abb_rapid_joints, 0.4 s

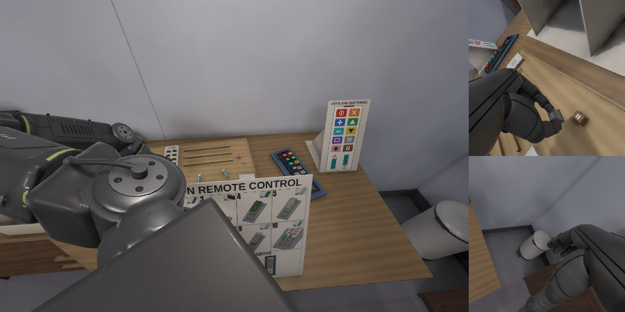R joints 123 49 -98 114 83 -81 66, 505 -160 379, 0 0 -100, 100 0 0, 81, tips 13 -10 103, 18 89 104, 3 89 105, -11 90 102, -24 88 86. L joints 72 134 -118 113 137 -45 -105, 122 479 62, -1 0 -100, -70 71 1, 5, tips 13 -26 104, 14 -50 105, 5 -37 54, -8 -34 48, -18 -34 44. Torso joints 692. Base. Head 53 49. Camera 98 63 599, 39 52 -76, 80 -61 0
T_ROB_R: MoveAbsJ [122.7,48.9,-98.2,113.5,82.7,-80.7,65.5], vmax, fine, tool0;
T_ROB_R: g_MoveTo 80.6;
T_ROB_R: Set_thumb [12.5,-10.3,103.3];
T_ROB_R: Set_index [17.8,89.0,104.3];
T_ROB_R: Set_middle [3.3,89.5,105.3];
T_ROB_R: Set_ring [-10.6,89.9,102.2];
T_ROB_R: Set_little [-23.7,87.8,85.8];
T_ROB_L: MoveAbsJ [71.8,134.2,-118.4,113.3,137.1,-44.8,-105.0], vmax, fine, tool0;
T_ROB_L: g_MoveTo 4.6;
T_ROB_L: Set_thumb [12.9,-26.2,104.0];
T_ROB_L: Set_index [13.9,-49.7,105.2];
T_ROB_L: Set_middle [5.0,-37.1,53.8];
T_ROB_L: Set_ring [-8.1,-33.9,48.5];
T_ROB_L: Set_little [-18.1,-34.5,43.5];
Set_torso [692.5];
Set_base [0.0,0.0,0.0];
Set_head [52.7,49.3];

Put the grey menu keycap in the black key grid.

T_ROB_R: MoveAbsJ [122.7,48.8,-98.2,113.4,82.8,-80.7,65.5], vmax, fine, tool0;
T_ROB_L: MoveAbsJ [64.4,116.3,-106.3,115.4,132.4,-32.6,-82.2], vmax, fine, tool0;
T_ROB_L: g_MoveTo 0.0;
T_ROB_L: Set_thumb [13.7,-37.6,100.8];
T_ROB_L: Set_index [14.9,-38.5,101.3];
T_ROB_L: Set_middle [5.0,-37.0,53.7];
T_ROB_L: Set_ring [-8.1,-34.8,47.2];
T_ROB_L: Set_little [-18.0,-34.9,42.7];
Set_base [0.0,0.2,0.0];
